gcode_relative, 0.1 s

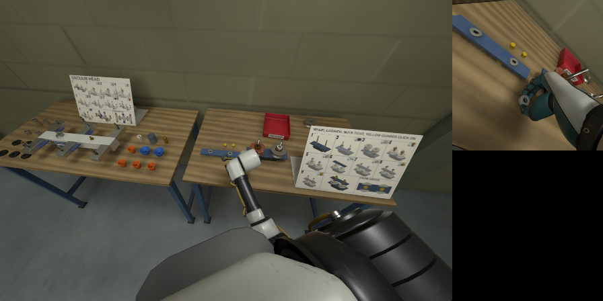R 452 -285 20, -1 0 -100, 88 -48 -1, 18, tips 15 29 124, 23 63 125, 6 61 125, -10 43 56, -22 42 51. Base. Head -22 50. Camera 63 -32 692, 60 -24 -77, -37 -93 0

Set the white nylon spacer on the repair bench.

G91 G1 X0.0 Y0.0 Z0.0 A0.0 B0.0 C0.0 S3.2
